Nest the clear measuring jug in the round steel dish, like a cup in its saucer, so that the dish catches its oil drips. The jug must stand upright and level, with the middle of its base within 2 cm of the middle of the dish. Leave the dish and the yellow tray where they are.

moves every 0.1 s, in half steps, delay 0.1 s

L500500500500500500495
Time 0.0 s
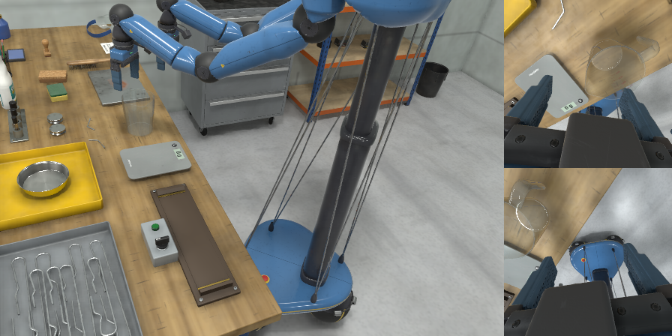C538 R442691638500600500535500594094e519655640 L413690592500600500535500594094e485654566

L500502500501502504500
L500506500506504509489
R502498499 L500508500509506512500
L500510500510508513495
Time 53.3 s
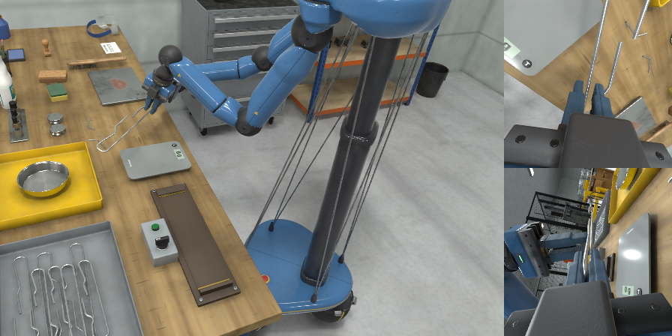C538 R439707596465501406464592514009e534678645 L435708580468594512412465533014e520692551

L500510500500500500506
L498510501
L498508501
hold
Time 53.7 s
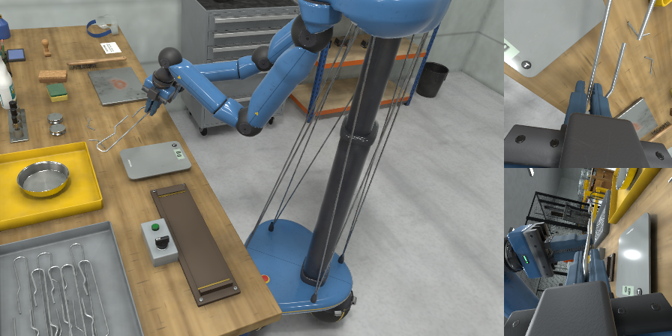C538 R439707596465501406464592514009e534678645 L434710581468594512412466533010e520692551

L500500500
L500500500500500500490
hold
hold
hold
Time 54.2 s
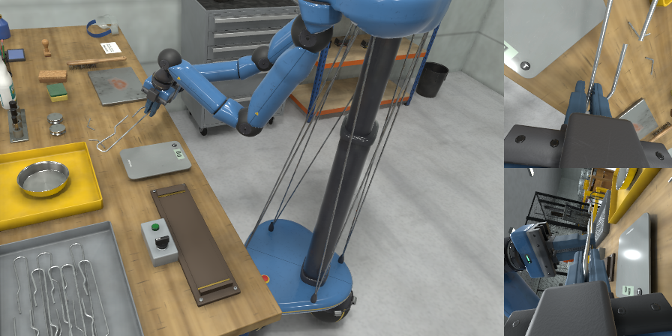C538 R439707596465501406464592514009e534678645 L434711581468594512412466533006e521692551

hold
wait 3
R500498500498500501515
R500498500498500501510
hold
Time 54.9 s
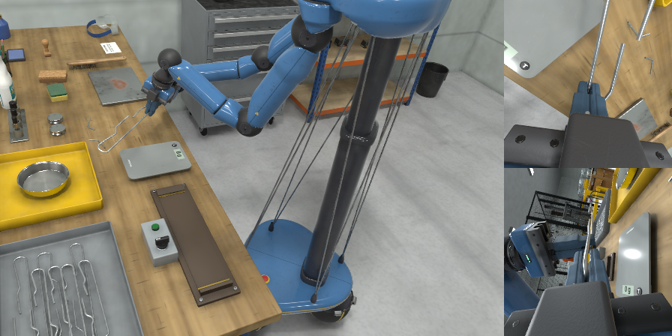C538 R439707596465501406464592514009e534678645 L434711581467594512412465533004e521692551

hold
hold
hold
hold
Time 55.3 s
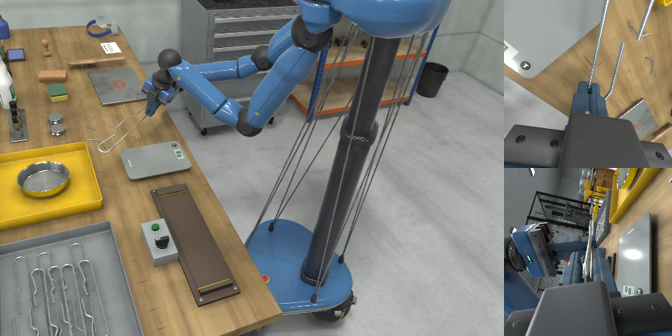C538 R439707596465500406464592514019e534678645 L434711581468594512412466533004e521692551

hold
hold
R499500496502498499500
R494500491506496498500
R494500490506496498500
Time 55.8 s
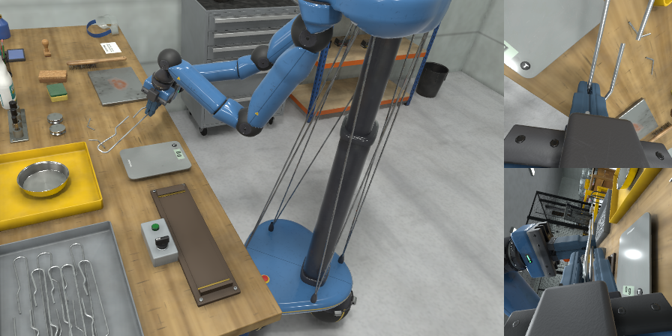C538 R438707595466500406464592514019e533677645 L434711581468594512412466533004e521692551

R494500490506496498500
R496500491506496498500
R494498491506496498500
R495500493504496499500
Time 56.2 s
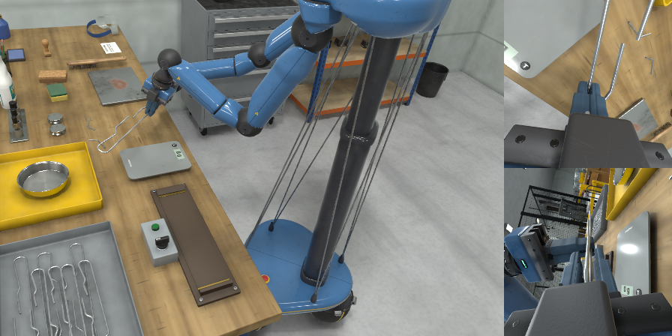C538 R437707593469505405465592516019e530675645 L434711581468594512412466533004e521692551

R498500494502496499500
hold
hold
R500500500502500499481
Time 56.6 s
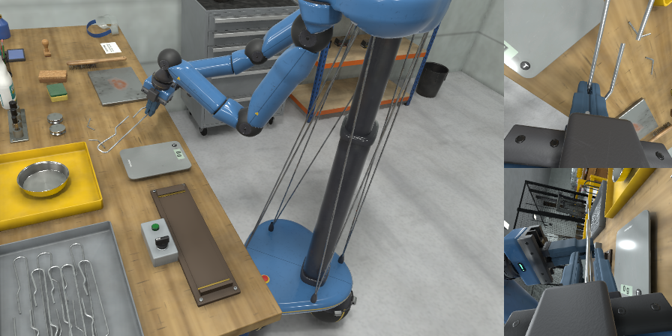C538 R436707592471507405465592517019e527672644 L434711581468594512412466533004e521692551

hold
hold
hold
hold
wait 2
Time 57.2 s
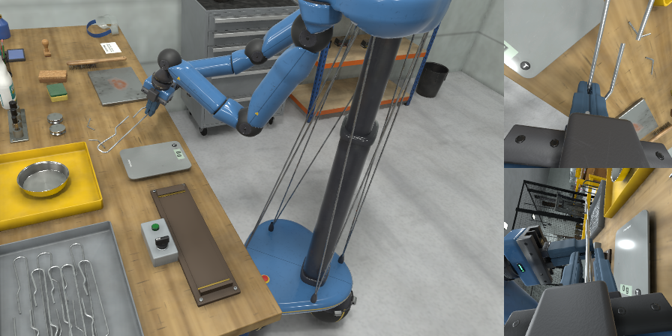C538 R436707592471508405466592518019e527672644 L434711581468594512412466533004e521692551

hold
hold
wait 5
L502498499500500500514
L502498499500500500507
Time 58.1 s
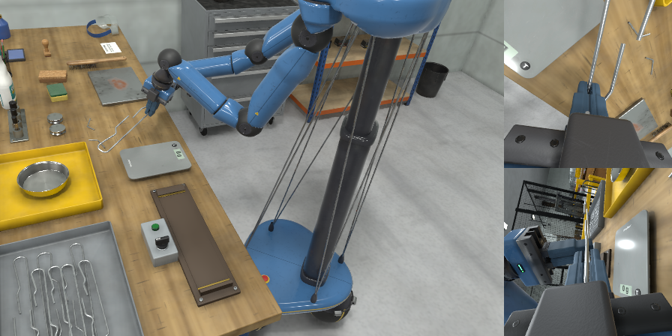C538 R436707592471508405466592518009e527672644 L434711581468594512412466533004e521692551

hold
hold
hold
hold
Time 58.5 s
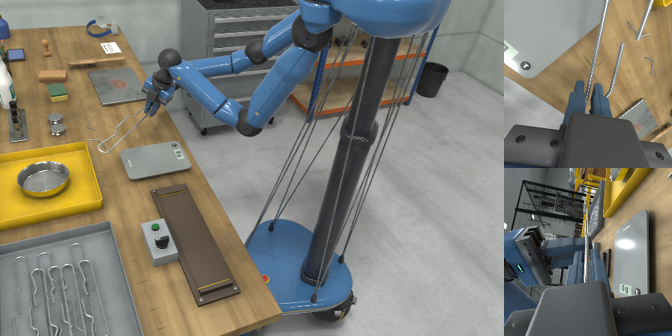C538 R436707592471509405466592519009e527672644 L434711581468594512412466533011e521692551

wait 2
L503494501
L504484500
L509474496
L513466495
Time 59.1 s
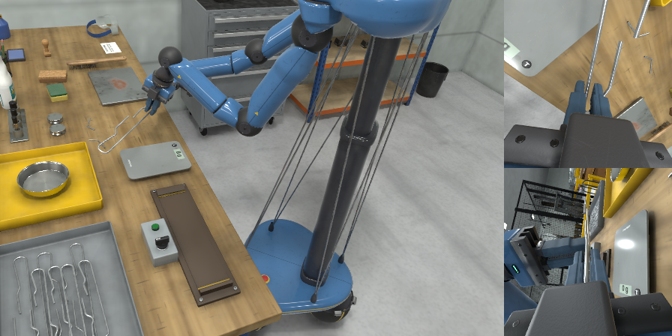C538 R436707592471509405466592519009e527672644 L435708580468594512412466533011e520692551

L515458494500500500507
L519452494
L519454494500500500517
L513464495
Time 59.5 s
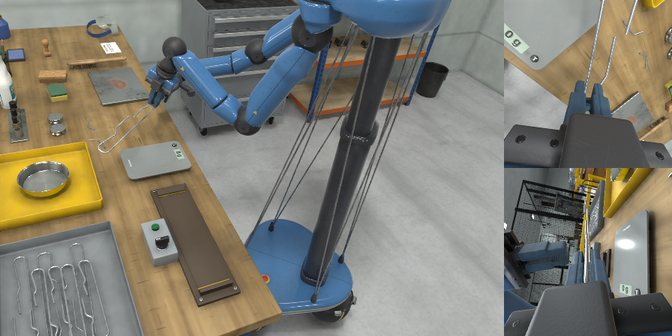C538 R436707592471508405466592519009e527672644 L438699579467594512412465533012e519691552

L506480498
hold
hold
hold
hold
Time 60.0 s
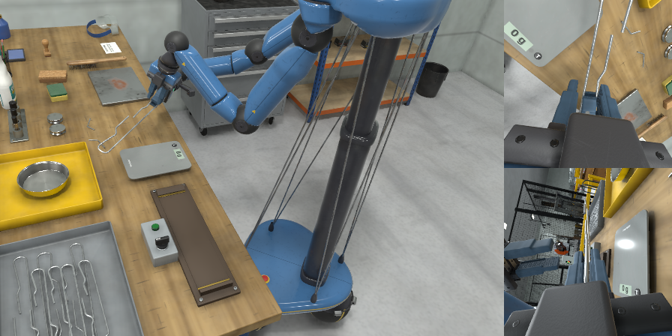C538 R436707592471509405466592519009e527672644 L439695579467594512412465533028e518691552

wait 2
R504496509498504501500 L500498500499504503500
R508494520498508501500 L499498503499508503504
R512492525497510499500 L500498504499508503500
R511488528497510499500 L500498504498508505503
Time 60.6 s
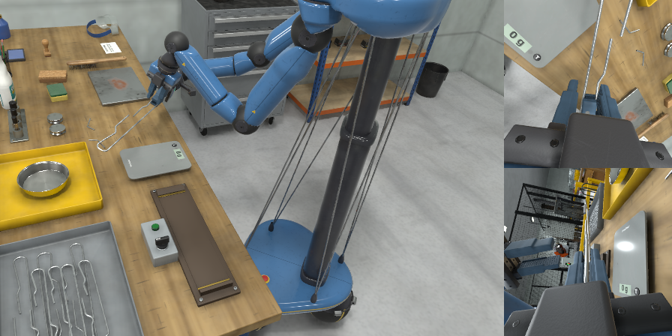C538 R437707594468509406466592520009e531676645 L439695579467594512414465536028e518691552

R511490528497510499500 L500498506498510505500
R509490529496510500500 L501498508500510504500
R510490530496510500500 L501498508500510504500
R508490531497512499500 L502500510498510505504
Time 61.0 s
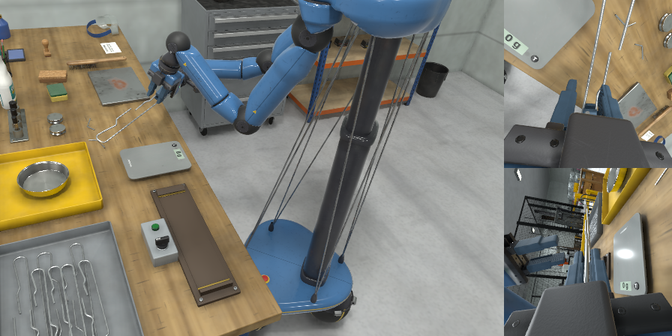C538 R439705601461508408469593521009e539682646 L439695580465592514418462542031e519691552

R509490533497512499500 L503500512498512505500
R512490536497512497500 L503498514498512505506
R513490538497514497500 L501498514498512505500
R513490538497514499500 L502498516498512505500
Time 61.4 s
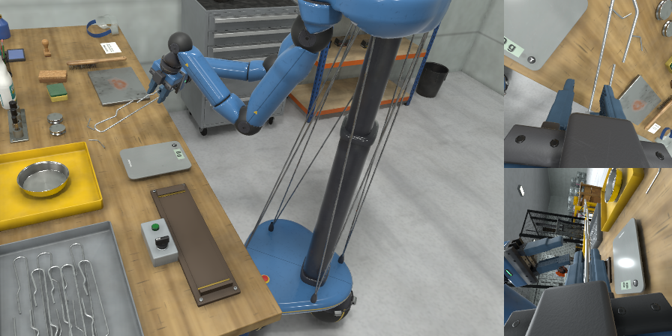C538 R441703608453508412473594523009e547687648 L439695583462591516423460550037e520692552

R512490541496514500500 L504498516498514505500
R512490541496516500500 L505498517498514505503
R513490542497516499500 L506500519496514506500
R513490544497514499500 L504500520496514506500
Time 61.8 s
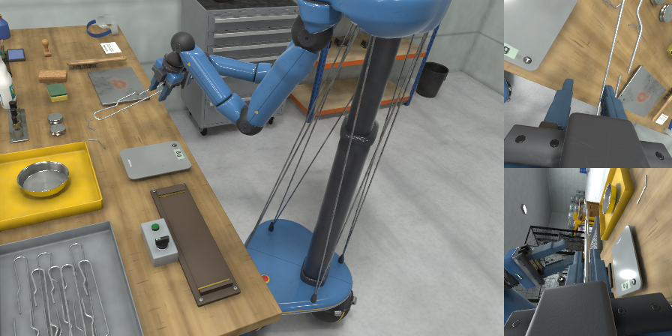C538 R444701617443507418477594524009e555691649 L440695587460590518430458558040e521692553

R514488546496516500500 L504498520498514505500
R514488546495516498500 L506498521498516507504
R512490547495516498500 L509498522498516507500
R510490548496518500500 L509498522498516505500
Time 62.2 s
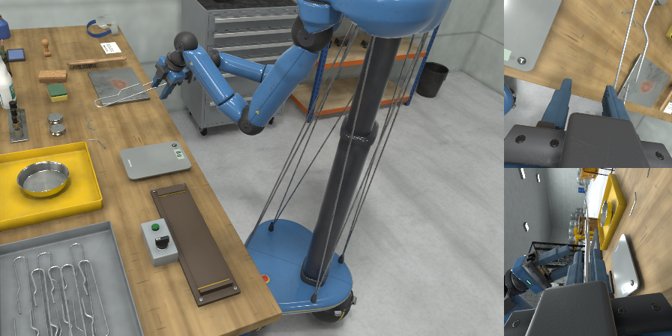C538 R447699628433507426483595524009e563694649 L441695591458589520440456567044e523693554

R510490548496518500500 L509500522497516508500
R511490549496516500500 L510500524497516508503
R512490551497518499500 L510498526497516508500
R511490554497518499500 L510498526498516507500
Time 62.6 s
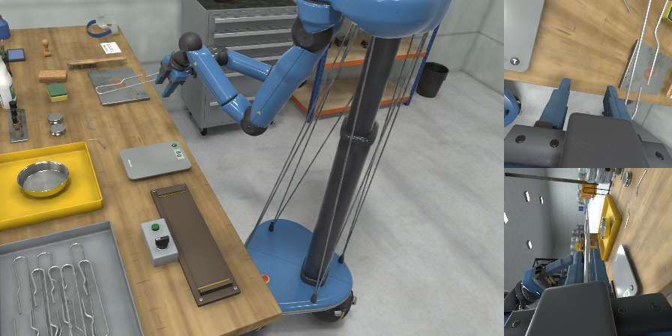C538 R449697638424506435487596524009e569696649 L443695597456587524451455575047e525693555

R512492553496518500500 L510498526498516505500
R511492556496518500500 L510498526496518506504
R509492555496518500500 L512498525497518508500
R509492555496520501500 L514500525497518508500
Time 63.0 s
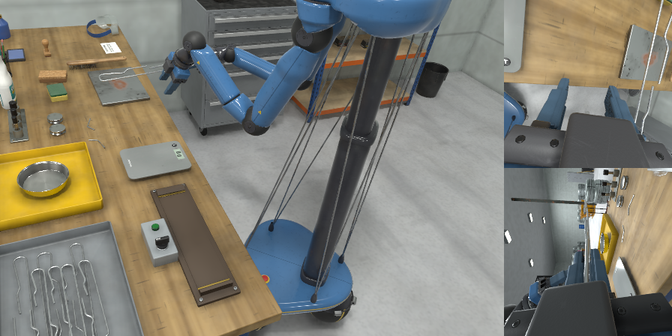C538 R452696651415506447492597523009e574697649 L445694602455585527464455581051e526694556

R509492556494520502500 L515500526497518508500
R508494557494518500500 L515498526498518507503
R506494558496518500500 L515498526498518507500
R506494558496520500500 L517498526497518508500
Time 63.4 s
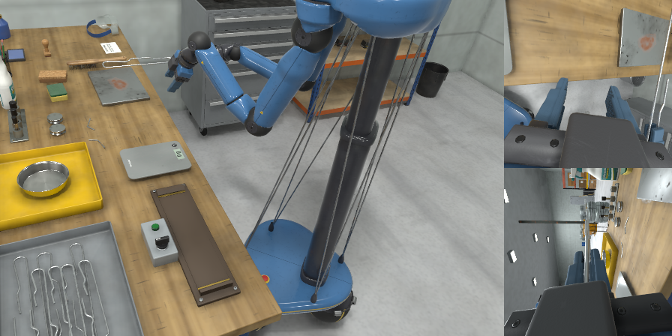C538 R454695663409504460496598520009e577698649 L448694608454583532478455586054e529694556

R508496557496520500500 L518498525497518508500
R508496559496518501500 L518498525497518508504
R507496560496518501500 L519498527497518508500
R504498559496520501500 L521500526497518508500
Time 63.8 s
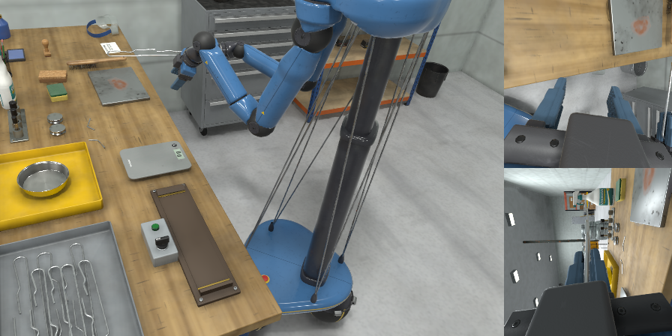C538 R455694677404504474499598518009e579698649 L452694614454581536493456590058e531695556

R504498559496520501500 L521500526497518508500
R504498559496518501500 L520498524497518508503
R504498559496518501500 L522498523497518508500
R502500559496518501500 L522500523498520507500
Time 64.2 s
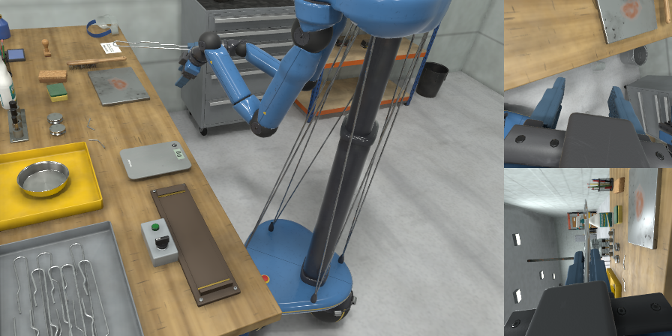C538 R456694690401503488502599515009e579698650 L457694620454579540508459591061e533695556

R501500558496518501500 L522500523498520507500
R501500556496518501500 L524498523497518508504
R501502558496518501500 L524498523497518508500
R501502551496516501500 L523498521496516506500
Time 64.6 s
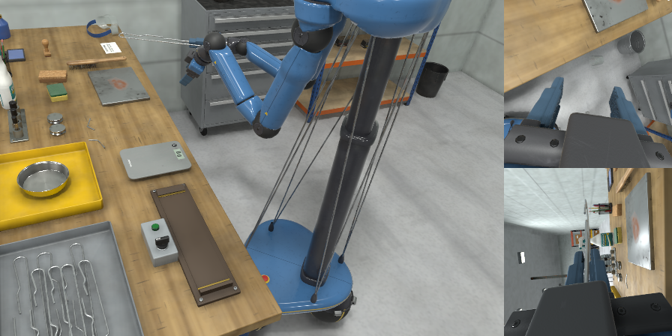C538 R456694703400503502503599512009e578698652 L462694625456578545524462589065e536696556

R501498530499510503500 L515498511497510503500
R502498510499504503500
L500500500
hold
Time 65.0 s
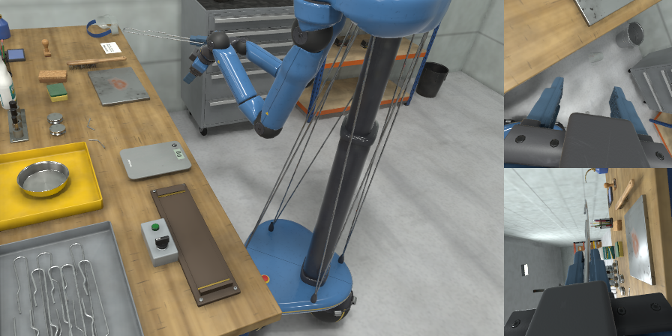C538 R457695711401502510503599509009e577697654 L465694628457577547532465588065e537696556

hold
R499498498501500502500
R501498513501504502500 L506500504501504502505
R501500534498510501500 L516500513498512505500
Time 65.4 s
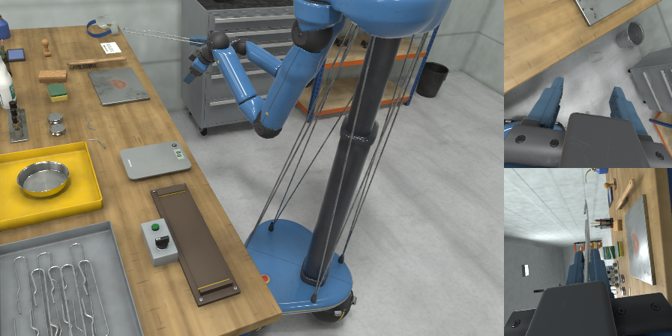C538 R457695711401502510503600509009e577697654 L465694628457577547533465588065e537696556

R500502549496516500500 L524498516497518508504
R502504553494518496500 L526498518497518508500
R502504553495516493500 L526500518497518508503
R501504551495516493500 L526498518497518508500
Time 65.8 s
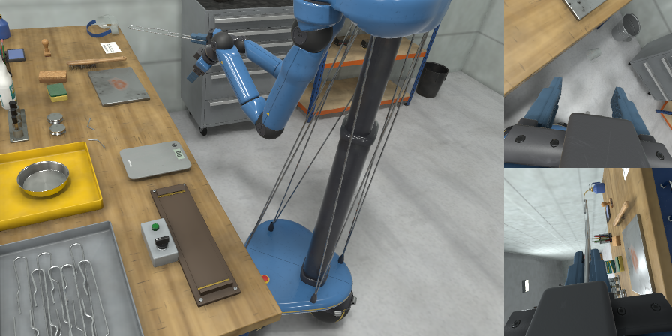C538 R457696722403506522507600505009e575696656 L470694632459576551545469584069e538697556

R499504548494516490500 L526498516498518505503
R499506546491514488500 L526500516498518505500
R501508545490514487500 L525500514497516508500
R500508543490514487500 L524498512497516508500
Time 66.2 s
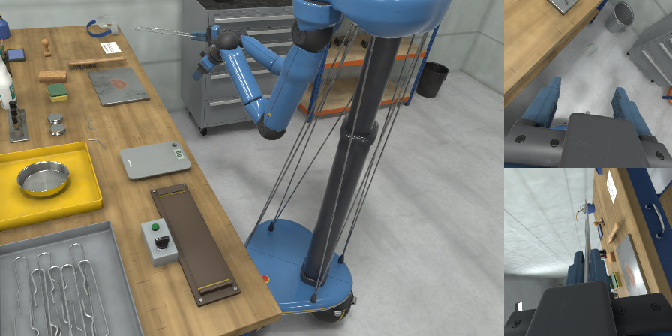C538 R457698733407516532516599498009e571695660 L476694635463575554558473577072e540697556

R499506541490514487500 L524498512498516507504
R500506539490514485500 L524500512498516505500
R502506538489512483500 L523500510496516506500
R501506536486512482500 L523498510497516508500
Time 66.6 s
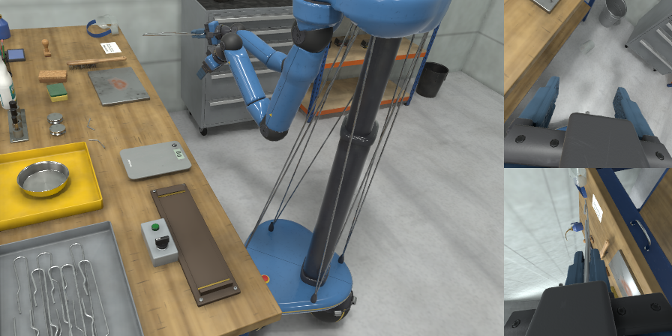C538 R457700742414530540528595487009e567693664 L481694638466575557568478570076e542697555

R501506534486512482500 L523498510498516507503
R502508532487512484500 L521500509498516505500
R503508529485510484500 L520500507498516505500
R504504526484510482500 L522500506498514505500
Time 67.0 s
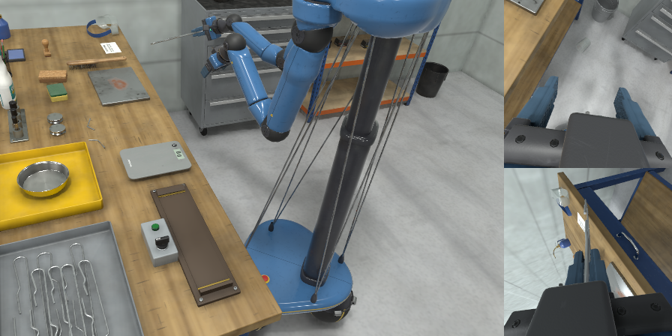C538 R457702750423547543539588473009e561689670 L486694640469574559577483561079e543698554

R504504520486508482500 L522500506496514506504
R504504509487504484500 L519500505496514506500
R503502503487502484500 L519500503498514505500
R504500499489500483500 L519498503498514505500
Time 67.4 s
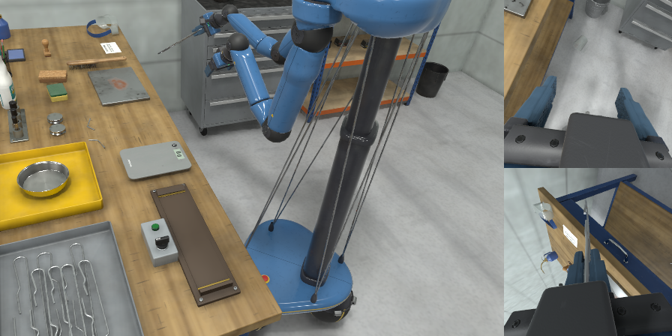C538 R458703753433562540549578462009e555684676 L490694642472574561584489553083e544698554

R503502497489500483500 L517498504498514505503
R503502497488500485500 L514498503500512504500
R503500497488500485500 L513498501500512504500
R503502497490500487500 L513500501498512505500
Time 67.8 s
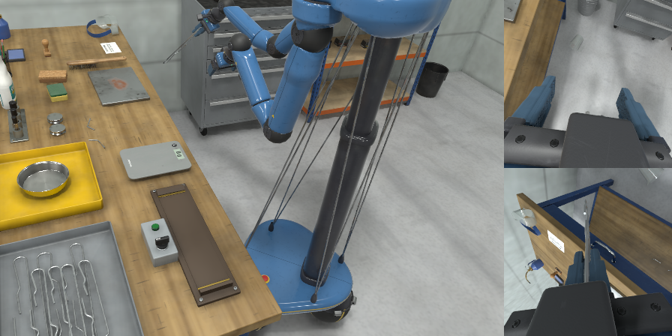C538 R458704753442574533559567454009e550679680 L494694642475574563589493544086e545698553

R501500497491500488500 L512500502498510505504
R503500497492500490500 L511500500498510505500
R503498497494500491500 L510500498497510503500
R504500499495500493500 L508500499499510503500
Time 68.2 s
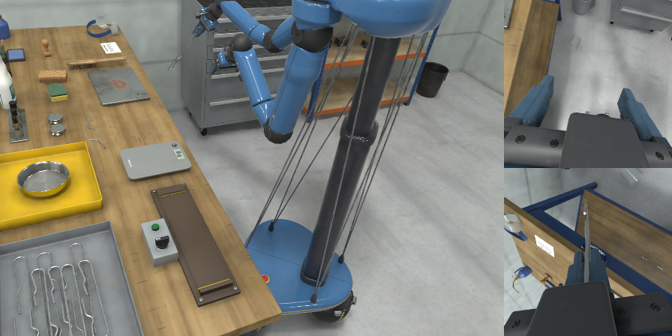C538 R459705752449582528565557450009e546675683 L496694643478574563593497536090e545698553

R502498499496500495500 L506498498500508504503
R502500499499500496500 L506498498499508503500
L504500499499506503500
R499498498500500500500
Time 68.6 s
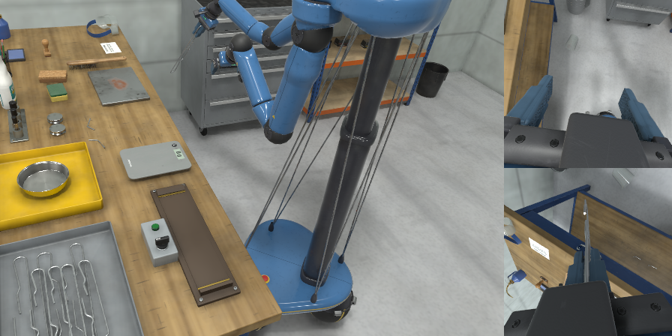C538 R459705752453584526567553448009e545673684 L497694643480574564595499530093e546698552

hold
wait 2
R502500499
R502504499 L502504499
R500510500e501508502 L502512499e500510500
